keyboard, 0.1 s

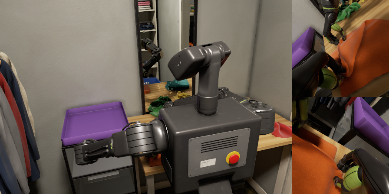R 6 764 1131, 2 100 1, -100 2 -4, 22, tips 15 28 124, 21 65 125, 4 65 125, -13 64 122, -28 66 109. L -3 748 946, -2 99 11, 17 11 -98, 0, tips 11 -45 122, 21 -57 127, 4 -57 126, -12 -48 121, -27 -50 110. Base. Camera 1580, -2 40 92, 100 6 0

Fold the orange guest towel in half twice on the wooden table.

R> d1 x8 thumb 0 6 0 index 0 -2 0 middle 0 -1 0 ring 0 -3 0 little 0 -3 0
